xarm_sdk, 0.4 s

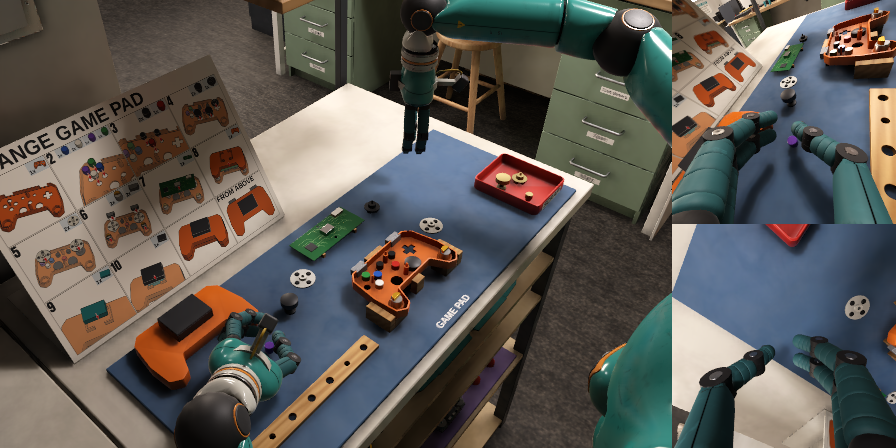R 629 -285 103, 0 0 -100, -61 79 0, 19, tips 0 -19 146, 12 18 147, -12 17 147. L 557 170 57, 46 -76 -46, -87 -30 -38, 15, tips 0 17 145, 12 -15 146, -12 -16 147. Base. Camera 147 525 720, 47 -58 -66, -78 -63 0
right.set_servo_cartesian([628.7, -284.9, 102.5, 180.0, 0.0, -142.1])
right.set_gripper_position(129)
right.move_thumb(0.0, -18.7, 146.0)
right.move_index(11.5, 17.8, 147.2)
right.move_middle(-11.5, 17.4, 146.6)
left.set_servo_cartesian([557.4, 169.5, 57.0, -140.2, -53.6, -104.8])
left.set_gripper_position(102)
left.move_thumb(0.0, 16.7, 145.2)
left.move_index(11.5, -15.3, 146.5)
left.move_middle(-11.5, -15.9, 146.9)
base.move(0.0, 0.0, 0.0)

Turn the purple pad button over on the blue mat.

right.set_servo_cartesian([628.8, -285.2, 102.1, 180.0, 0.0, -142.1])
right.set_gripper_position(132)
right.move_thumb(0.0, -18.7, 145.9)
right.move_index(11.5, 17.9, 147.1)
right.move_middle(-11.5, 17.5, 146.5)
left.set_servo_cartesian([556.3, 167.4, 60.9, -156.9, -43.5, -64.4])
left.set_gripper_position(100)
left.move_thumb(0.0, 16.0, 145.2)
left.move_index(11.5, -14.8, 146.5)
left.move_middle(-11.5, -15.5, 147.0)
base.move(0.0, -0.1, 0.0)
